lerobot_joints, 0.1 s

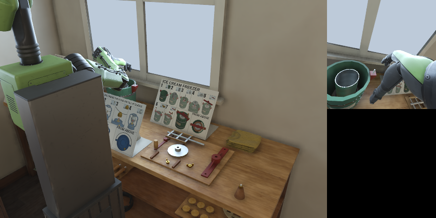R joints 29 56 70 -91 88, 460 -708 342, 18 -28 -94, -33 -92 21, 96, tips 15 -12 123, 24 106 124, 6 106 125, -10 40 66. Torso joints 805. Base. Camera -814 363 918, 58 -67 -46, -76 -65 -2
{"j1.pos": 28.9, "j2.pos": 56.1, "j3.pos": 70.4, "j4.pos": -91.0, "j5.pos": 88.2, "grip.pos": 100, "thumb_x.pos": 15.1, "thumb_y.pos": -12.0, "thumb_z.pos": 123.1, "index_x.pos": 23.7, "index_y.pos": 105.5, "index_z.pos": 124.2, "middle_x.pos": 6.5, "middle_y.pos": 106.5, "middle_z.pos": 125.1, "ring_x.pos": -10.1, "ring_y.pos": 40.2, "ring_z.pos": 66.1, "t1.pos": 804.6, "forward.pos": 0.0, "left.pos": 0.0, "turn_left.pos": 0.0}

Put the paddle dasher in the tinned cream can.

{"j1.pos": 28.9, "j2.pos": 56.0, "j3.pos": 70.4, "j4.pos": -91.0, "j5.pos": 88.2, "grip.pos": 100, "thumb_x.pos": 14.9, "thumb_y.pos": -11.9, "thumb_z.pos": 123.3, "index_x.pos": 23.7, "index_y.pos": 105.6, "index_z.pos": 124.2, "middle_x.pos": 6.5, "middle_y.pos": 106.4, "middle_z.pos": 125.2, "ring_x.pos": -9.7, "ring_y.pos": 40.4, "ring_z.pos": 65.7, "t1.pos": 804.6, "forward.pos": -63.6, "left.pos": -1.7, "turn_left.pos": 3.3}
